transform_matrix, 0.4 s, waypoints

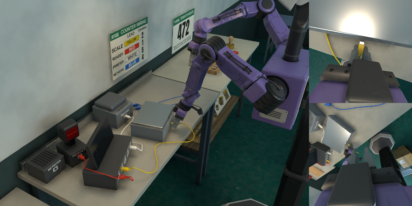R 524 -66 326, 10 16 -98, -48 -86 -19, 24. L 518 127 48, 33 9 -94, 25 -97 0, 16. Base. Camera -75 1326 992, 44 -73 -52, -85 -52 1
right matrix: 0.871 -0.481 0.098 0.524 -0.491 -0.856 0.164 -0.066 0.005 -0.191 -0.982 0.326; gripper: 0.024
left matrix: 0.912 0.245 0.328 0.518 0.229 -0.969 0.086 0.127 0.339 -0.003 -0.941 0.048; gripper: 0.016
base: 0.000 0.000 0.000

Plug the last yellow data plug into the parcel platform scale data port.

right matrix: 0.871 -0.481 0.099 0.524 -0.491 -0.856 0.164 -0.065 0.006 -0.191 -0.982 0.326
left matrix: 0.912 0.245 0.328 0.528 0.230 -0.969 0.086 0.128 0.339 -0.003 -0.941 0.048; gripper: 0.000
